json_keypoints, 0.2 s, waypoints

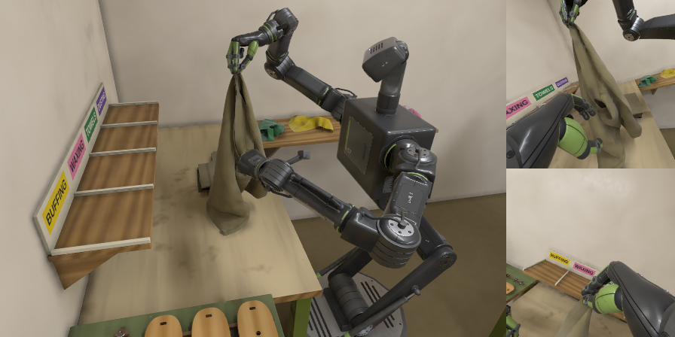R 479 -118 543, 40 33 -85, 91 0 42, 0, tips 14 39 126, 24 49 125, 7 52 128, -10 43 56, -22 42 51. L 455 52 275, -9 -55 -83, -40 79 -47, 43, tips 15 -18 125, 24 -76 126, 6 -76 125, -10 -40 66, -22 -39 60. Base. Camera 659 944 844, -18 -83 -52, -98 21 1
{"right": {"points": [430.8, -157.5, 645.2, 470.0, -117.7, 538.5, 488.1, -117.8, 547.0], "thumb": [14.4, 38.6, 125.5], "index": [24.1, 48.7, 125.3], "middle": [7.2, 52.0, 127.7], "ring": [-10.1, 43.4, 55.6], "little": [-21.8, 41.5, 50.9]}, "left": {"points": [464.9, 117.4, 374.5, 442.0, 76.6, 259.5, 467.1, 26.9, 289.6], "thumb": [15.1, -17.7, 124.6], "index": [23.7, -76.0, 125.6], "middle": [6.0, -76.0, 124.9], "ring": [-9.8, -40.4, 66.2], "little": [-21.6, -39.0, 59.9]}, "base": [0.0, 0.0, 0.000]}

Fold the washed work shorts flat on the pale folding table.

{"right": {"points": [430.6, -157.5, 645.9, 469.7, -117.9, 539.1, 488.0, -118.0, 547.7], "thumb": [20.1, 81.9, 101.2], "index": [17.3, 29.9, 115.2], "middle": [3.0, 28.1, 112.3], "ring": [-10.0, 43.0, 55.7], "little": [-21.5, 41.5, 50.9]}, "left": {"points": [460.5, 102.3, 374.9, 446.2, 58.3, 259.7, 465.3, 8.4, 293.9], "thumb": [15.0, -18.1, 124.7], "index": [23.8, -76.2, 125.6], "middle": [6.0, -76.1, 124.9], "ring": [-9.9, -40.4, 66.4], "little": [-21.3, -39.7, 59.8]}}
